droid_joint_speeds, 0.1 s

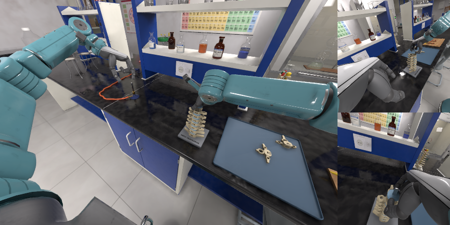R joints 105 4 -98 84 58 -75 123, 566 76 216, 18 40 -90, 89 -45 -3, 15, tips 17 25 106, 17 66 108, 6 44 66. L joints 110 62 -87 56 130 -91 -24, 501 403 324, -27 -39 -88, -82 57 0, 29, tips 15 -17 125, 15 -77 126, 6 -43 74. Torso joints 361. Base. Head 23 40. Camera 129 34 527, 71 30 -64, 40 -92 0

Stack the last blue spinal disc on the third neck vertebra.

[-0.08, -0.01, -0.04, -0.01, -0.08, 0.03, 0.04, 0.87, 0.000, 0.000, 0.000, 0.000, 0.000, 0.000, 0.000, 0.000, 0.000, 0.00, 0.00, 0.00, 0.00, 0.00, 0.00, 0.00, 0.70, 0.000, 0.000, 0.000, 0.000, 0.000, 0.000, 0.000, 0.000, 0.000, -0.001, 0.000, 0.000, 0.00, 0.00, 0.00]
